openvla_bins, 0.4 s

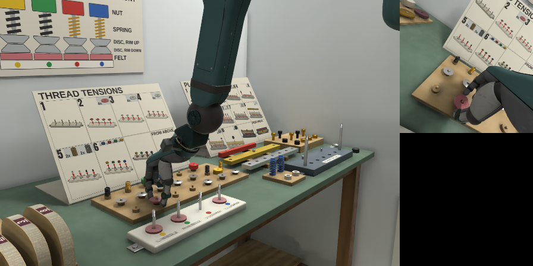R -100 149 830, -12 99 12, -66 -17 73, 22, tips 15 21 125, 15 72 125, 6 43 74. Camera 341, 0 -98 -20

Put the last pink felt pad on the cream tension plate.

128 128 128 128 128 128 36 128 131 128 128 124 128 128 128 128
